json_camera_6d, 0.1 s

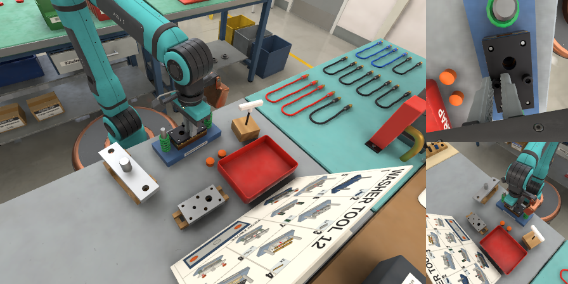R -66 -35 669, -6 63 77, -68 -60 43, 12. Camera 575, 6 -63 -77
{"arm": {"position": [-0.066, -0.035, 0.669], "rotation": [-0.732, 0.498, -0.464, -0.678, -0.596, 0.430], "gripper": 0.012}}

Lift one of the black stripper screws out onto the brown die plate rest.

{"arm": {"position": [-0.066, -0.035, 0.669], "rotation": [-0.605, 0.593, -0.531, -0.793, -0.502, 0.344], "gripper": 0.009}}
